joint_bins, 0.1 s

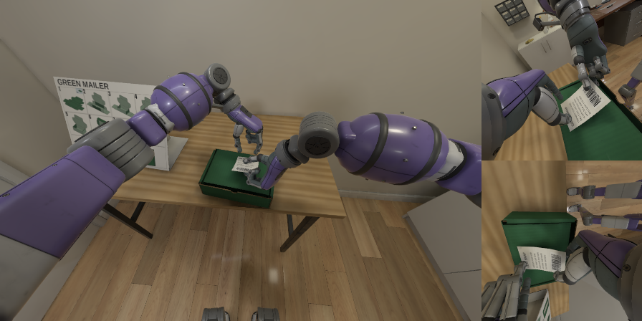R joints 94 49 -81 121 80 -58 -149, 451 -20 933, 53 73 -42, -55 -8 -83, 11, tips 15 28 124, 15 65 125, 6 43 74, -10 41 66. L joints 95 10 -62 54 99 -89 -59, 529 -23 930, -21 2 -98, 21 98 -3, 23, tips 15 -21 125, 15 -73 126, 7 -44 75, -10 -40 66. Torso joints 430. Base. Head 0 50. Camera 164 0 1308, 64 0 -76, 0 -100 0

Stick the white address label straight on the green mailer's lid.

128 126 128 124 135 126 126 32 128 128 128 128 128 128 128 128 128 128 128 128 127 128 128 127 128 127 128 61 128 128 128 128 128 128 128 128 128 128 128 128 128 128 128 128 128 128
